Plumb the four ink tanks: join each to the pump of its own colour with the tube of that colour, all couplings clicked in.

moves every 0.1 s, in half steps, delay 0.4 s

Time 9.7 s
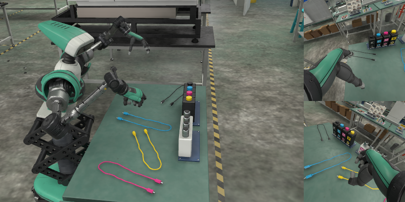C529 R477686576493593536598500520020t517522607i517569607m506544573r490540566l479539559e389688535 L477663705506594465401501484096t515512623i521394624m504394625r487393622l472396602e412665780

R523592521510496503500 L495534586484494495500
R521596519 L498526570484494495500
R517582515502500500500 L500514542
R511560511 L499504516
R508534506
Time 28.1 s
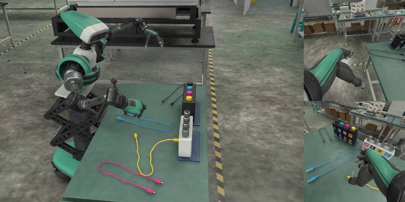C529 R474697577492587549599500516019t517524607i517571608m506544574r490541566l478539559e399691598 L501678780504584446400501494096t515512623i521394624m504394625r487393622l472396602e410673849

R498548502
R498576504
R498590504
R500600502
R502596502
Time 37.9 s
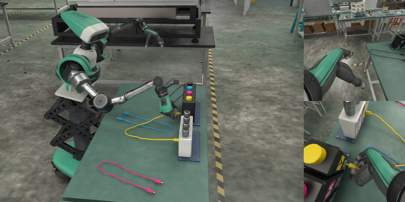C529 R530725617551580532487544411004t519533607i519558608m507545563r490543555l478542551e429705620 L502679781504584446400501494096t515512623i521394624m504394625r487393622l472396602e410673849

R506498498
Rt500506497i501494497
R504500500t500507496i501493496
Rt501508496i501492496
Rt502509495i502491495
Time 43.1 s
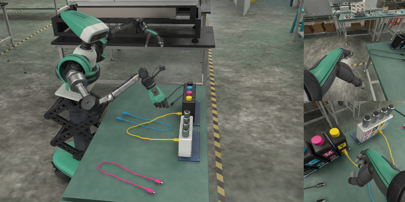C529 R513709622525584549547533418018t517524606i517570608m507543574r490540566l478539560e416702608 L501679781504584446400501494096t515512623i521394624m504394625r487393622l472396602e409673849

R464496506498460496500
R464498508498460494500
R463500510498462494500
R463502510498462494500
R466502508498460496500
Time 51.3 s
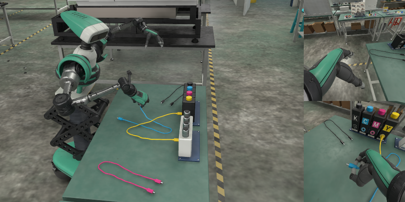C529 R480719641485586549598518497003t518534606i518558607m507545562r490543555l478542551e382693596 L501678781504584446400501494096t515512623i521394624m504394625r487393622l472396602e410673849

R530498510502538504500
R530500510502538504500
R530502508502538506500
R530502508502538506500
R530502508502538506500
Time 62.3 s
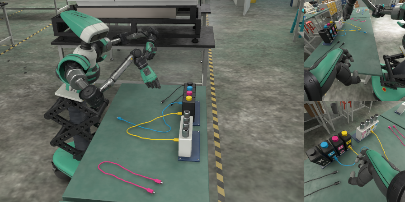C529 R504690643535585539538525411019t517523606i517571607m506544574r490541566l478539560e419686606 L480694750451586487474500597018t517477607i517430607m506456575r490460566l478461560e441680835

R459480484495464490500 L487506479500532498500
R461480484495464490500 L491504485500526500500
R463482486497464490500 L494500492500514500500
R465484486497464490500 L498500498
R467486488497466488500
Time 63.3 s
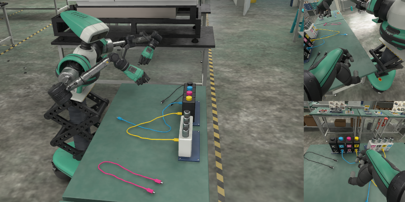C529 R483680635523585548587504451019t517523606i517571607m506544574r490541566l478539560e380676594 L475697743451587508516500599018t517477607i517430607m506456575r490460566l478461560e454682823

hold
hold
hold
B500496498
B500488495
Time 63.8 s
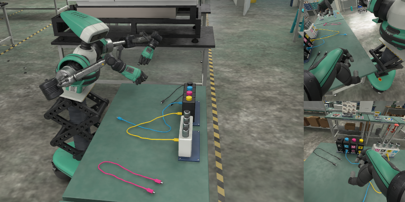C529 R479678634519584551594500465019t517523606i517571607m506544574r490541566l478539560e370669595 L475697743451587508516500599018t517477607i517430607m506456575r490460566l478461560e454682823

R498500496 B500479491
B500470488
B500462484
B500455481
B500449479
B500444477
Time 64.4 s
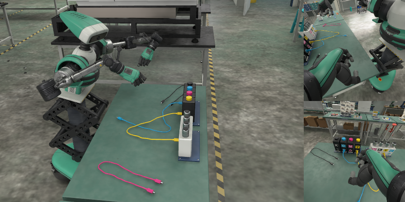C529 R477678627520584550593500463019t517523606i517571607m506544574r490541566l478539560e368669591 L474697735451587509518500598018t517477607i517430607m506456575r490460566l478461560e455682817

B500440475
L498498498 B500437473
B499435473
B499435473
B500436473
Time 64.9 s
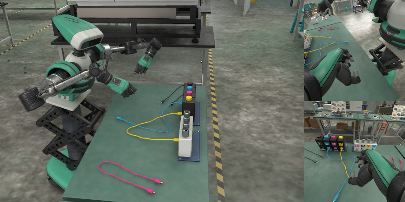C529 R465678593524584549590500456019t517523606i517571607m506544574r490541566l478539560e354669567 L470697701452587513525500597018t517477607i517430607m506456575r490460566l478461560e457682787

B500438474
B500442476
B500448478
B500454480
B500460484
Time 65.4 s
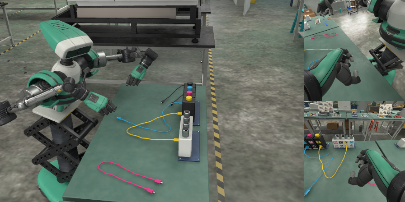C529 R445678551528584547585500447019t517523606i517571607m506544574r490541566l478539560e333669536 L461697658453587517535500594018t517477607i517430607m506456575r490460566l478461560e457682745

B500468487
B500476490
B500485494
hold
hold
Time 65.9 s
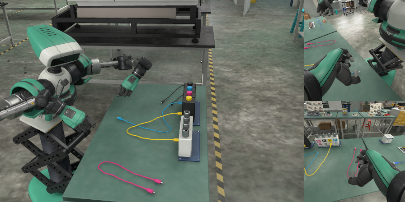C529 R428678521532584545581500442019t517523606i517571607m506544574r490541566l478539560e314669514 L452697627455587521541500591018t517477607i517430607m506456575r490460566l478461560e454682712

L502504506
L500522504
L500546502
L502572504
L504588508
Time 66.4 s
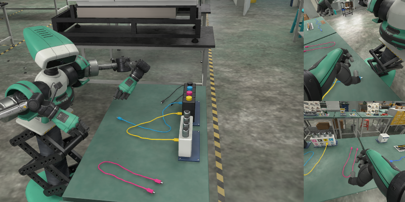C529 R424678516532584544580500440019t517523606i517571607m506544574r490541566l478539560e309669508 L450697621455587521543500590018t517477607i517430607m506456575r490460566l478461560e452682703

L504598508
L504596504e491524510
L502580502
L500556502
L500532500
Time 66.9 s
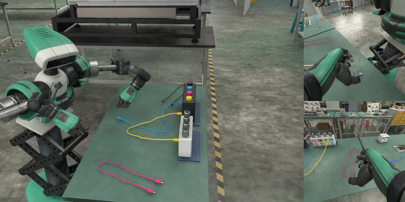C529 R424678516532584544580500440019t517523606i517571607m506544574r490541566l478539560e309669508 L450714622455587521543500590018t517477607i517430607m506456575r490460566l478461560e450687706

L500514500
hold
hold
hold
hold
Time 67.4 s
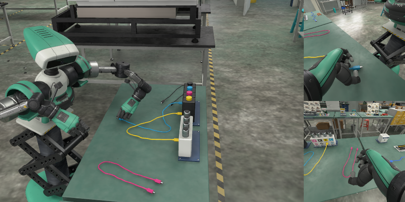C529 R424678516532584544580500440019t517523606i517571607m506544574r490541566l478539560e309669508 L451729623455587521543500590018t517477607i517430607m506456575r490460566l478461560e449692708

hold
L498498498
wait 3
L498506498500512500500t501495500i500504501
L496514498500522500500
L496518496500526500500i501505500
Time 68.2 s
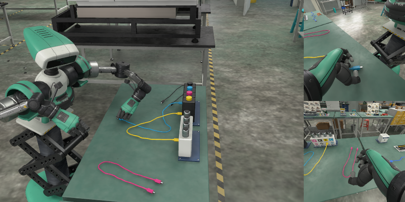C529 R424678516532584544580500440019t517523606i517571607m506544574r490541566l478539560e309669508 L451730623455587521543500590018t517477607i517430607m506456575r490460566l478461560e449692707

L498518496500524500500t500498500i501505500
L498522498500516500500i501505500
L500524502t500498500i500505500
L502518504t500497500i500505500
L502508504t500496500i500505500
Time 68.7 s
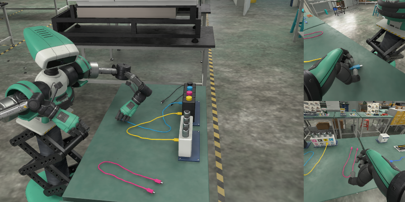C529 R424678516532584544580500440019t517523606i517571607m506544574r490541566l478539560e309669508 L450733622458587528555500583011t517472607i518435608m506456575r490460566l478461560e450694703

L502508504i501505500
L502508504t500497498i501504498m500500499r500500499l501500499
Lt501489495i502511494m500500497r500500497l501500498
Lt501482490i503517489l501500497
Lt501481490i503518489m500500497r500500497
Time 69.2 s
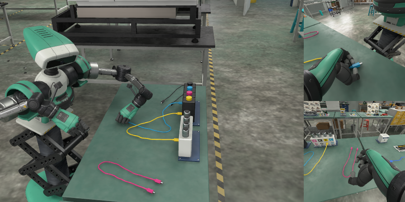C529 R424678516532584544580500440019t517523606i517571607m506544574r490541566l478539560e309669508 L450736623460587529559500580005t518469607i518441608m506456574r490460566l478461560e451695701

Li503517490m500500497r500500497l500500497
Lm500500497
Lm500500497r500500497l500500498
Lm500500497r500500497l500499498
hold
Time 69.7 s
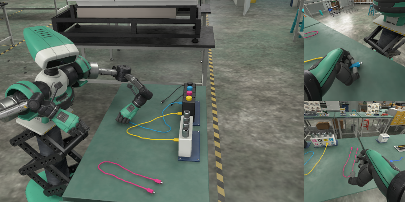C529 R424678516532584544580500440019t517523606i517571607m506544574r490541566l478539560e309669508 L451736623460587530559500580002t519466605i519443606m506456571r490460563l479460557e451696701

Lm500500497r499499497l500499498
L498502500
L498496502
L498486502m500499498r500499499l500499498
L498468500t502484491i503516491
L498452500t502488494i502512494m500499498r500499499e504478502
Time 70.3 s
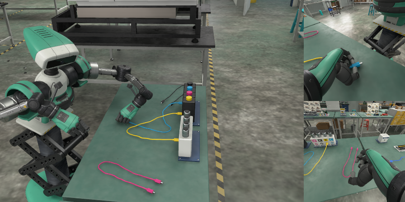C529 R424678516532584544580500440019t517523606i517571607m506544574r490541566l478539560e309669508 L451736623460587530559500580001t519466606i519443607m506456566r490460558l479459553e451695701

L500436502t501492496i501509496r500499499
L500430504r500499499
L500436502r500499499
L498452500
L498472500
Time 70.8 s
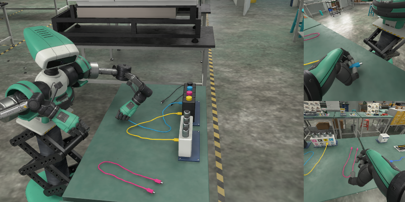C529 R424678516532584544580500440019t517523606i517571607m506544574r490541566l478539560e309669508 L450730623460587530559500581002t517466606i518443607m506455563r490458556l478458551e451693701

hold
hold
hold
hold
hold
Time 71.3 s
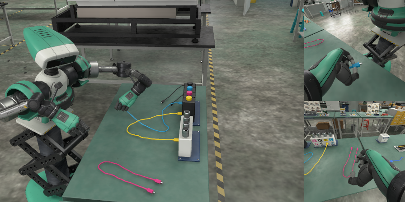C529 R424678516532584544580500440019t517523606i517571607m506544574r490541566l478539560e309669508 L450717623460587530559500581003t517467607i518443607m506455562r490457555l478458551e452689701

L500502500
hold
hold
hold
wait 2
B501497501
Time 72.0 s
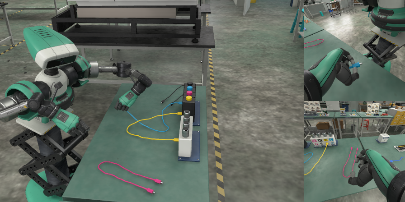C529 R424678516532584544580500440019t517523606i517571607m506544574r490541566l478539560e309669508 L450717624460587530559500581003t517467607i518443607m506455562r490457555l478458551e452689701

B502491504
B505481508
L498498494500500500500 B507471512
B510462516
L498500494 B513455520
B515448524
B516442526
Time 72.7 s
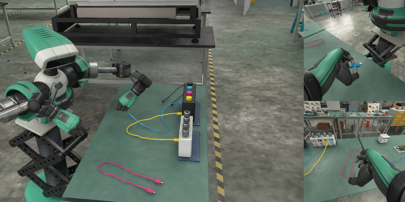C529 R425678514532584544581500441019t517523606i517571607m506544574r490541566l478539560e310669504 L450717622459587529558500581003t517467607i518443607m506455562r490457555l478458551e451689699

B518437528
L498498498 B519433529
B520431530
B520432530
B519434530
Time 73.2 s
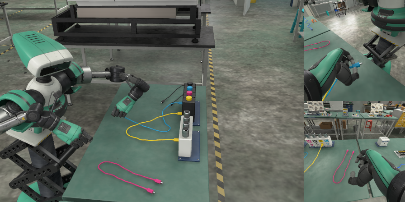C529 R431678495528584546585500448019t517523606i517571607m506544574r490541566l478539560e316669476 L447717604457587526552501585003t517467607i518443607m506455562r490457555l478458551e442689681

B518437528
B516441526
B515448523
Lt501491494i501508496 B513455520
B510463516
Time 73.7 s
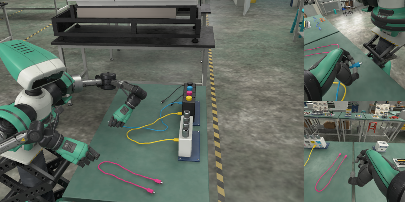C529 R441679468523584549590500457019t517523606i517571607m506544574r490541566l478539560e329669438 L445717578455587521542500591003t518467607i518443607m506455562r490457555l478458551e432689655

B507472513
B505482508
B502491503
hold
hold
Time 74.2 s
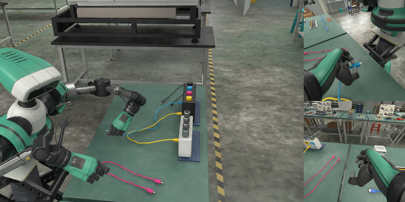C529 R450679449519584551593501464019t517523606i517571607m506544574r490541566l478539560e341669411 L446717560453587517535500594003t518467606i518443607m506455562r490457555l478458551e426689636

hold
hold
hold
hold
hold
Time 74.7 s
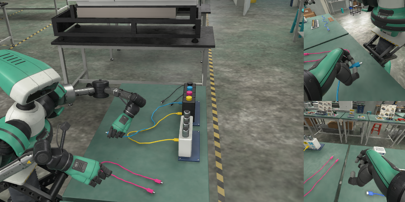C529 R452678446518584551594500466019t517523606i517571607m506544574r490541566l478539560e343669406 L446717557453587517534500594002t518466606i518443607m506455562r490457555l478458551e425689632

hold
hold
hold
hold
hold
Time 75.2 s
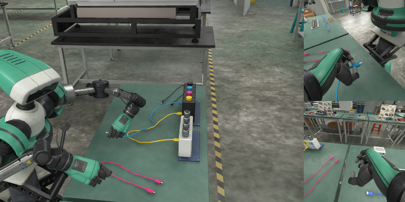C529 R452678446518584551594500466019t517523606i517571607m506544574r490541566l478539560e343669406 L446717557453587517534500594002t518466606i518443607m506455562r490457555l478458551e425689632

hold
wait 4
L500498500500498500500
L506498498500492500500
L514496499500484500500
L516494499500474500500
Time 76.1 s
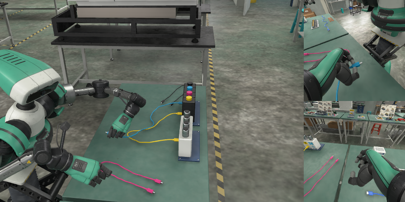C529 R452678446518584551594500466019t517523606i517571607m506544574r490541566l478539560e343669406 L446717557453587517534500594002t518466606i518443607m506455562r490457555l478458551e425689632

L516494499500464498500
L514496499500460498500
L516498499500462500500
L516498497500462500500
L518498497500462498500
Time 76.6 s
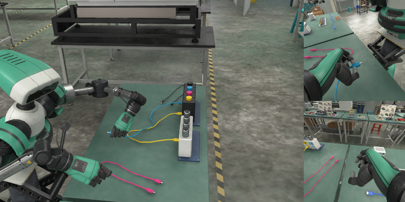C529 R452678446518584551594500466019t517523606i517571607m506544574r490541566l478539560e343669406 L448716556451587510520500598002t518466606i518443607m506455562r490457555l478458551e424689633

L516498499500462498500
L516498499500460500500
L518498497502460500500e475484525
L518500497502462500500
L520498497500462498500
